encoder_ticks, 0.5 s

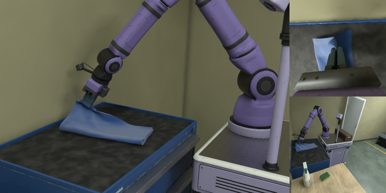R joints -39 32 -5 110 -32 14 55, 786 272 1054, 45 10 -89, 17 -99 -3, 4. Camera -49 1394 1481, 45 -85 -28, -88 -47 4
1609,2414,1989,3301,1686,2206,2674,4

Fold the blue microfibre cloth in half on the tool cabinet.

1860,2461,2231,3263,1801,2253,2490,5
